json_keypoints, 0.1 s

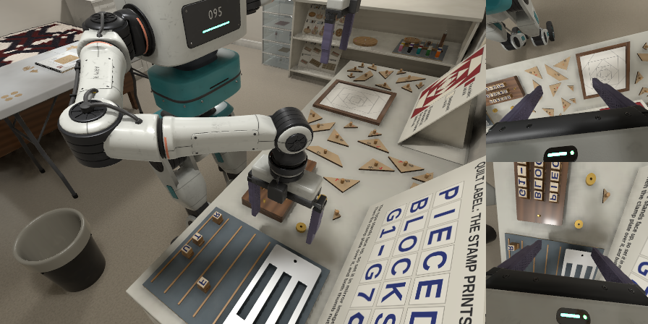R 510 -211 860, 0 1 -100, 100 10 0, 128. L 339 340 1037, 0 0 -100, 0 100 0, 128. Base. Camera 691 -540 1387, -49 56 -67, 77 63 -4
{"right": {"points": [509.6, -212.1, 980.0, 436.1, -218.7, 859.9, 583.4, -204.1, 860.2]}, "left": {"points": [339.1, 340.3, 1157.0, 339.1, 414.1, 1036.9, 339.3, 266.1, 1037.1]}, "base": [0.0, 0.0, 0.000]}

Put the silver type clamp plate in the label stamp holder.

{"right": {"points": [530.1, -252.4, 980.0, 456.2, -259.4, 860.1, 603.6, -246.1, 859.8]}, "left": {"points": [339.2, 340.1, 1157.0, 339.1, 414.1, 1037.0, 339.4, 266.1, 1037.0]}}
